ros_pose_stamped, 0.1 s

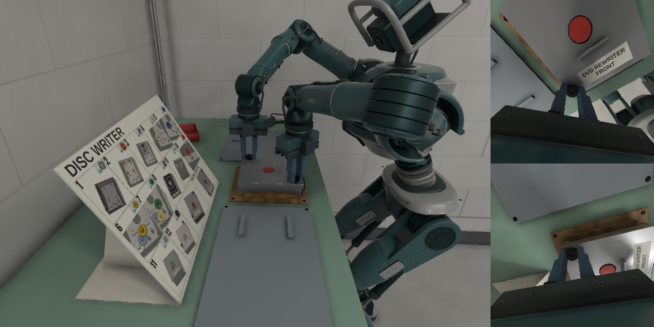R 451 75 56, 0 0 -100, -100 2 0, 20. L 319 202 57, 0 0 -100, -74 -67 0, 20. Base. Camera 385 914 448, 8 -89 -45, -100 -9 -1
right_pose: {position: {x: 0.4514, y: 0.0751, z: 0.0563}, orientation: {x: -0.699, y: 0.715, z: 0.001, w: 0.002}}
right_gripper: {position: 0.0203}
left_pose: {position: {x: 0.3190, y: 0.2017, z: 0.0571}, orientation: {x: -0.914, y: 0.405, z: 0.001, w: 0.000}}
left_gripper: {position: 0.0204}
base: {forward: 0.0000, left: 0.0000, turn_left: 0.000}

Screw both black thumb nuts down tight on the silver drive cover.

right_pose: {position: {x: 0.4518, y: 0.0743, z: 0.0553}, orientation: {x: -0.823, y: 0.568, z: -0.003, w: 0.001}}
right_gripper: {position: 0.0353}
left_pose: {position: {x: 0.3185, y: 0.2026, z: 0.0571}, orientation: {x: -0.976, y: 0.219, z: 0.001, w: 0.000}}
left_gripper: {position: 0.0354}
